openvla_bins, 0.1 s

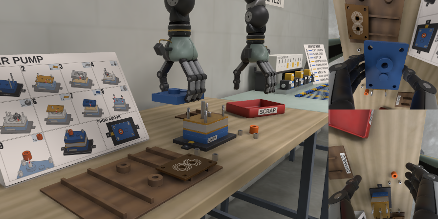R 308 -79 1031, 0 98 21, 74 14 -65, 103, tips 0 -61 145, 23 59 147, 0 59 147, -23 59 147. L 39 -44 788, 0 98 21, -75 -14 65, 78, tips 0 50 145, 23 -45 146, 0 -45 147, -23 -45 147. Base. Camera 287, -1 -98 -21

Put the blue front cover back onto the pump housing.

128 128 128 128 128 128 209 128 128 128 128 128 128 128 128 128 128 128 128 141 125 140 128 128 128 128 128 128 128 128 128 128 128 128 128 128 128 128 128 128 128
